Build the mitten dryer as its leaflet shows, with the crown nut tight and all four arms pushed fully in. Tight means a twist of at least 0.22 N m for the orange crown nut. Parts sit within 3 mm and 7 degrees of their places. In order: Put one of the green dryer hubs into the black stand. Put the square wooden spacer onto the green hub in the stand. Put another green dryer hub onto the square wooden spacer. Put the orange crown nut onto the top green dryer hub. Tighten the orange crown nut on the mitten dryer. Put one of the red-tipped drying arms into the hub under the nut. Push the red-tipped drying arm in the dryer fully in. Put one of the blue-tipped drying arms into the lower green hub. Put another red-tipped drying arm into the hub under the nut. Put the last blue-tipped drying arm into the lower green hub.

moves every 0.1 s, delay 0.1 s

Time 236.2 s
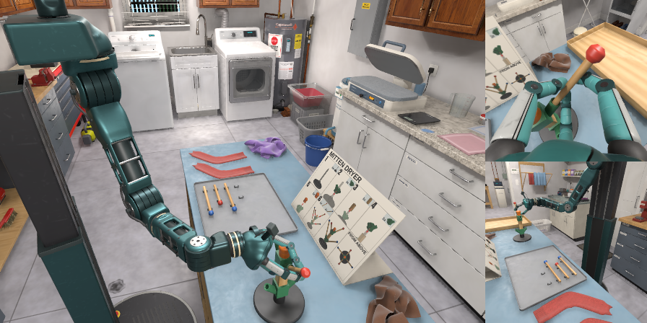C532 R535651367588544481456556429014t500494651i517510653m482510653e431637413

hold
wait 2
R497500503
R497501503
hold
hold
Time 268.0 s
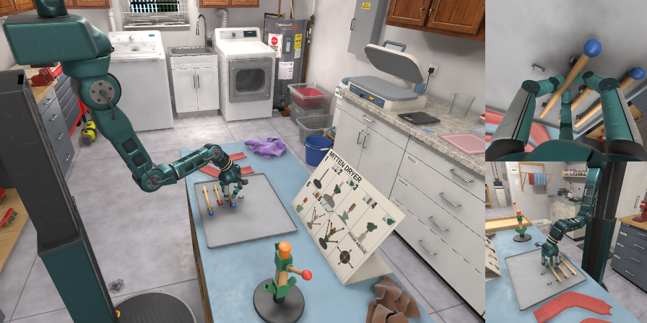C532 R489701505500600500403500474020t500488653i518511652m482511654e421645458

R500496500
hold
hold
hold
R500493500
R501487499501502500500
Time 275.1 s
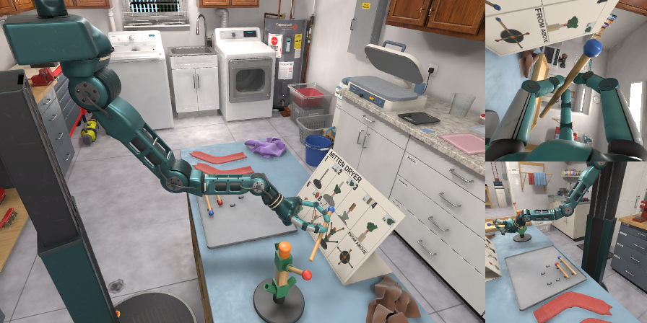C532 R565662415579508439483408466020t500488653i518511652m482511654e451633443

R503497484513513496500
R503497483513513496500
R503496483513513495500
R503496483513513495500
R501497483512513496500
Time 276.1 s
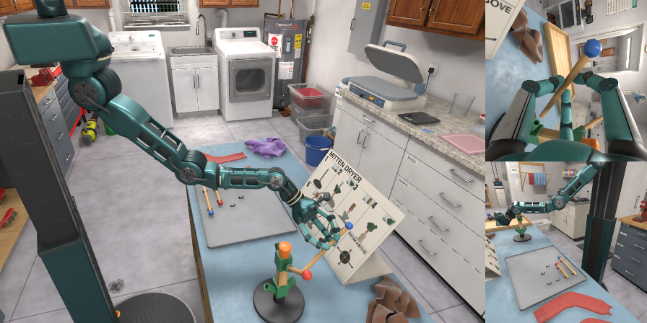C532 R566660398550530418451432445020t500488653i518511652m482511654e463623439

R497502495
R494506497501501500500
R492507498
R493506499
R495504499
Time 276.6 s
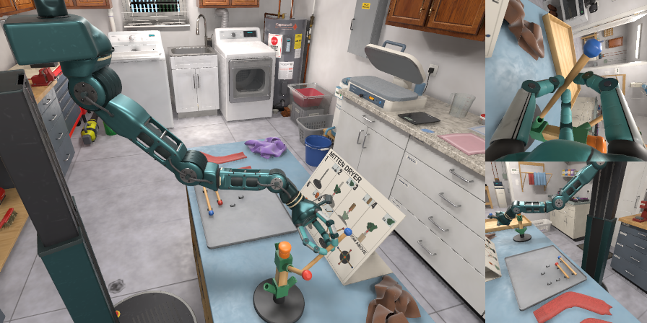C532 R563662396546532418448435445020t500488653i518511652m482511654e462624439

R496503499
R497502500
R499501500
hold
hold
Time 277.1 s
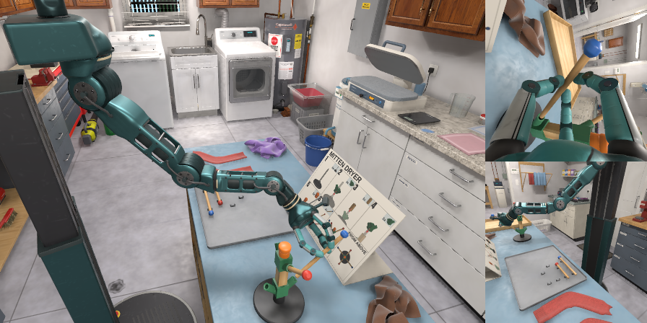C532 R562664395547532418448435445020t500488653i518511652m482511654e460626439

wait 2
R499501500
R498502499499500500500
R497503499
R497503499
R498502499
R498502499
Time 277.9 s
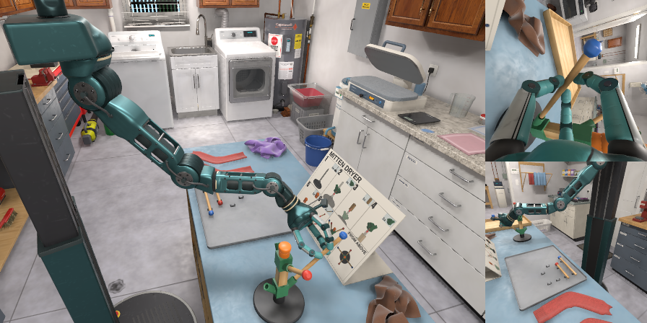C532 R561665395547531417448434446020t500488653i518511652m482511654e459626439

R497502499
R497502499
R497503499
R498503499
R498502500
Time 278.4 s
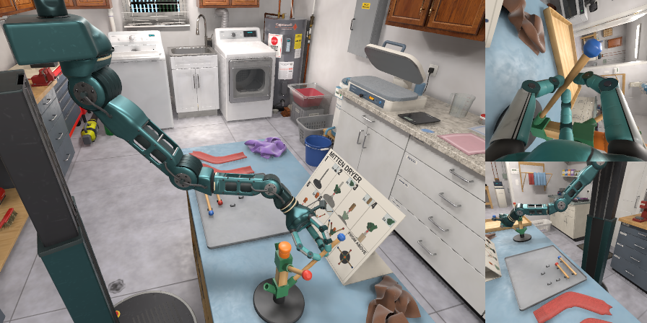C532 R559666394547531417448434446020t500488653i518511652m482511654e458628438

R498502500
R498503500
R498503499
R497503499
hold
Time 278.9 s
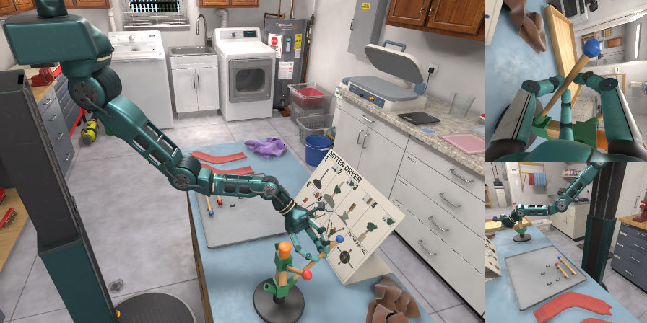C532 R558668394546532417448434446020t500488653i518511652m481511654e457628438

R499501500
hold
hold
R499501500
R498502500
R497502499
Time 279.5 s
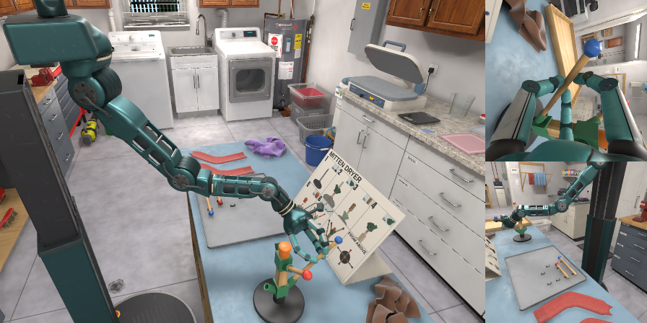C532 R558668394546532417448434446020t500488653i518511652m481511654e457629438

R498502499
R498502499
R498502499
R498502499
R497502499
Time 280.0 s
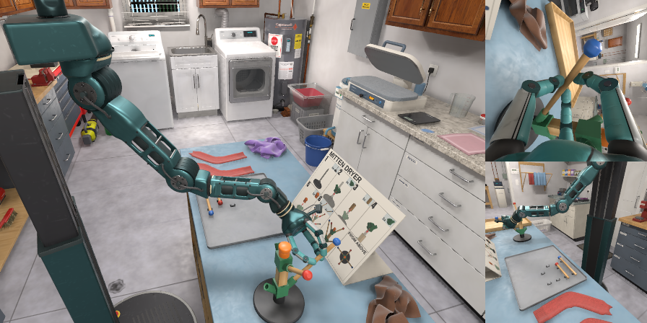C532 R556670393547531417448434446020t500488653i518511652m481511654e456630438

R497502499
R498503499
R498502500
R498502500
hold
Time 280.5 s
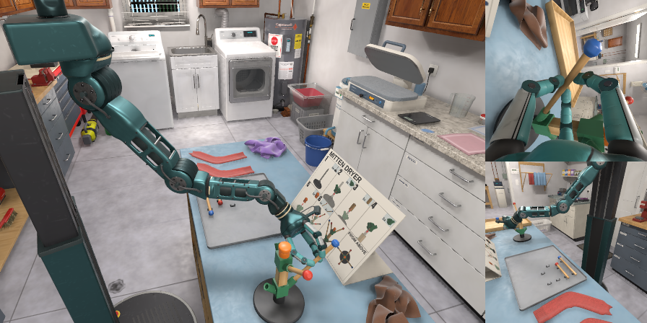C532 R556670393547531417448434446020t500488653i518511652m482511654e454630438

R498502499
Rt500503499
Rt500504498
Rt500494498m502499499
Rt500494498i498498499
R499502499t500494498i499499500
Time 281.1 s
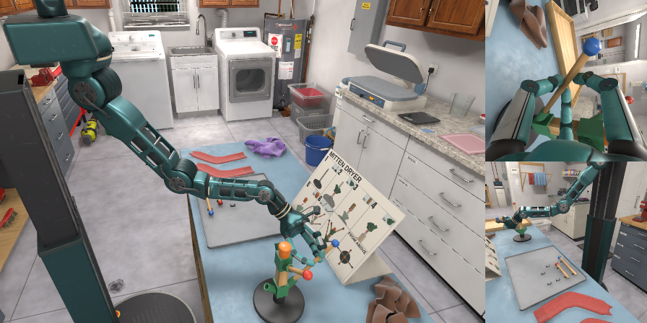C532 R555671393547531417448434446021t500482652i516509651m483510653e454631438

Rt500493498m501499500
R501499501t500491499
Rt500489501i499500500
Rt500489502
R500500500m502499499
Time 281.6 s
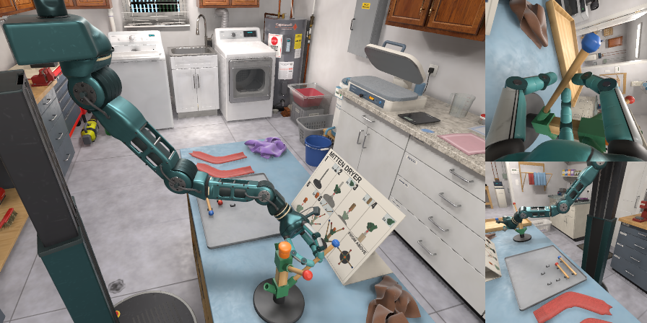C532 R555671393546532417448434446029t500469652i516509651m483510654e454631438

hold
hold
hold
R500498501
R500496501
R498495503
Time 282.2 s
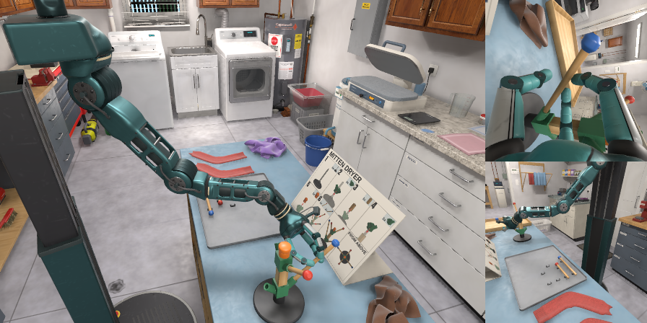C532 R555670393546532417448434446031t500465653i516509651m484509653e454631438

R497494506
R496494509t500501500
R495492510
R495491512
R495491514t500501500
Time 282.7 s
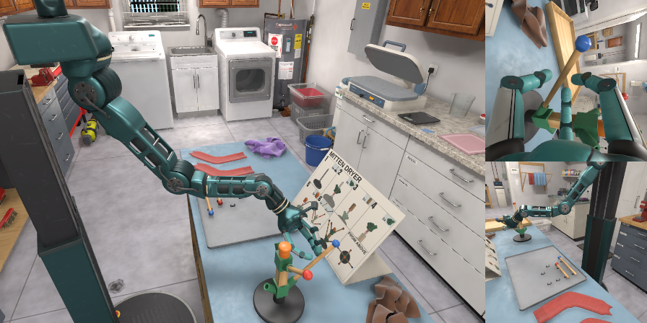C532 R553666398547532417448434445030t500466653i516509651m485509653e451633440

R496495512498498500500
R496499509495495501500
R495501509493493502500
R494502511491491503500
R493502514488489503500
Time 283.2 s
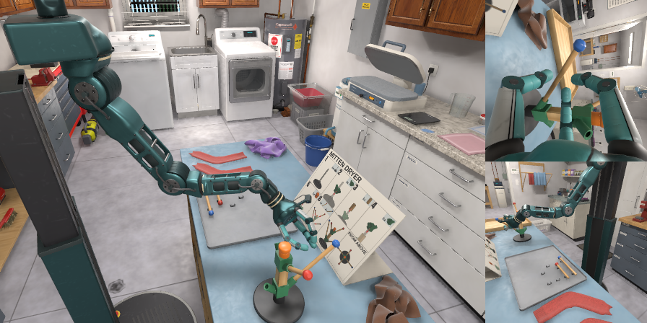C532 R551665403553526419454429447029t500467653i516509651m485509653e445637442

R492504516487488503500
R491504517487487504500
R492503515487488504500
R495502509492493502500
hold
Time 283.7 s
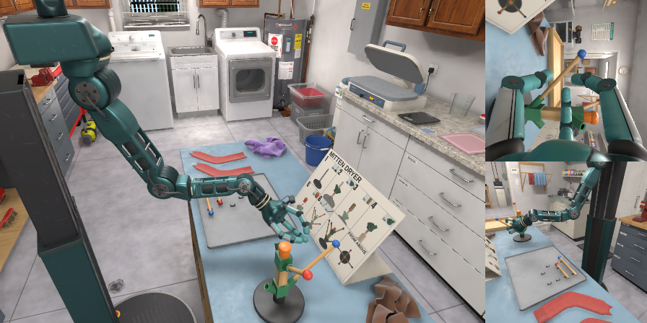C532 R547666411568513428470415456029t500467653i516509651m485509653e436641444

R501499500500499500500
R501500500
R500500500500500500500
hold
R499500501499499500500
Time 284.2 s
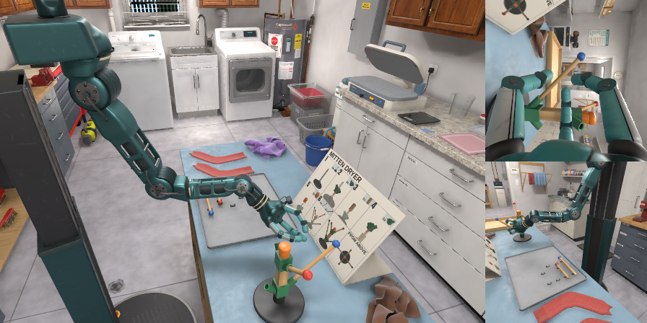C532 R547666412569512429470415457029t500467653i516509651m485509653e436641444

R496501506494495501500
R493503512489490503500
R491504515487488504500
R490503516487487504500
R490503516486487504500
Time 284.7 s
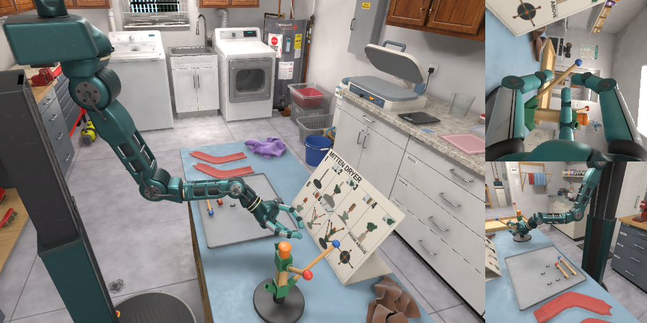C532 R543668419581503442483406470029t500467653i516509651m485509653e429644444

R490503516486487503500
R490503517486487503500
R490503517486487503500
R491502517487488503500
R490503517486488503500
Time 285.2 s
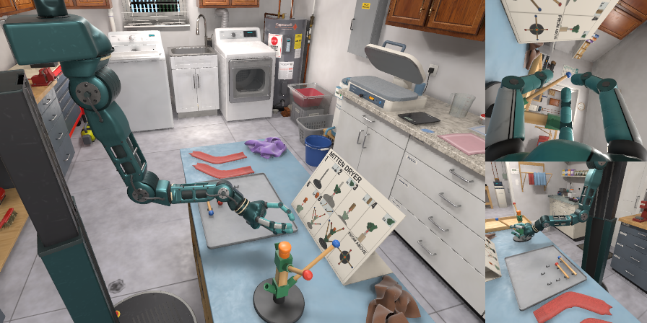C532 R539669428592497461492401490029t500467653i516509651m485509653e419647445

R490502517486487503500
R490502517486487503500
R490502517486488503500
R489503518486488503500
R489503519486487503500
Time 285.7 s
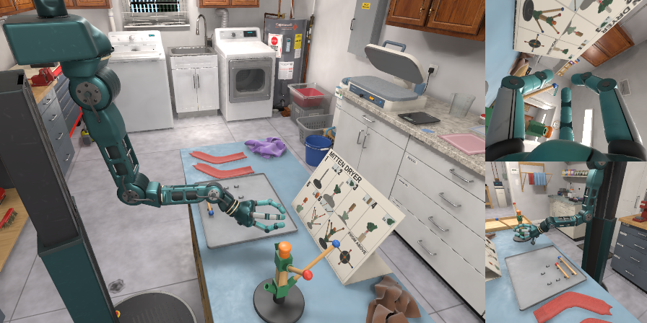C532 R534670438599495485497401516029t500467653i516509651m485509653e411648444

R489504518486487503500
R490503518486488503500
R490504518486488503500
R490503518486488503500
R489504519486487503500
